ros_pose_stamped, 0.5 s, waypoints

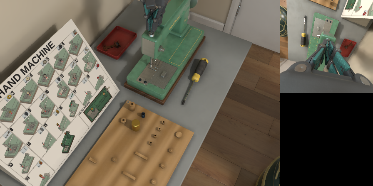R 891 -55 239, 1 0 -100, 98 -22 1, 5. Base. Camera 727 605 840, 17 -54 -82, -96 -29 -1
pose: {position: {x: 0.8907, y: -0.0546, z: 0.2394}, orientation: {x: 0.781, y: 0.624, z: 0.002, w: 0.003}}
gripper: {position: 0.0046}
base: {forward: 0.0000, left: 0.0000, turn_left: 0.000}

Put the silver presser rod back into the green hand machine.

pose: {position: {x: 0.8918, y: -0.0557, z: 0.2358}, orientation: {x: 0.781, y: 0.624, z: 0.009, w: -0.004}}
gripper: {position: 0.0000}
